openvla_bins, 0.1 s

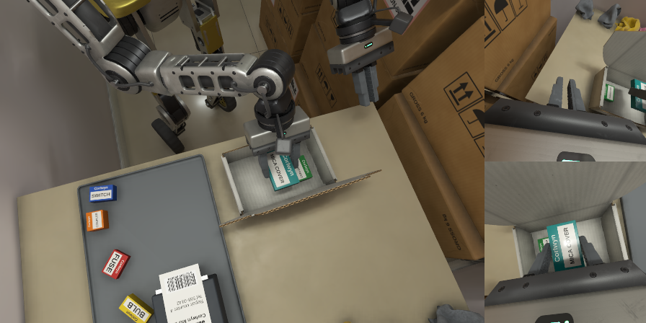R 79 10 573, 16 69 71, -94 31 -9, 53. L 261 -132 568, 36 82 44, -88 46 -14, 11. Base. Camera 642, 1 -27 -96

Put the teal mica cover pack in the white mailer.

128 131 141 128 128 128 109 128 128 128 128 128 128 26 128 128 128
